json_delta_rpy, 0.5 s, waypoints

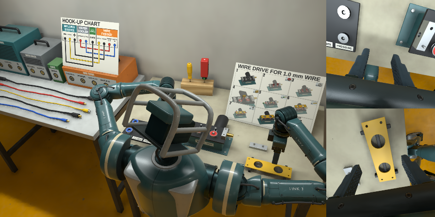R 347 -345 117, 0 0 -100, -100 2 0, 77. L 387 142 130, 0 0 -100, -1 -100 0, 43. Base. Camera -533 -292 1045, 69 35 -63, 39 -92 -8

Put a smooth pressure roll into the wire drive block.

{"right": {"position": {"x": -0.1, "y": -0.1, "z": -0.3}}, "left": {"position": {"x": -19.4, "y": 98.1, "z": -62.8}, "rotation": {"roll": 0.1, "pitch": 0.0, "yaw": 0.0}}, "base": {"forward": 0.0, "left": -0.1, "turn_left": 0.0}}
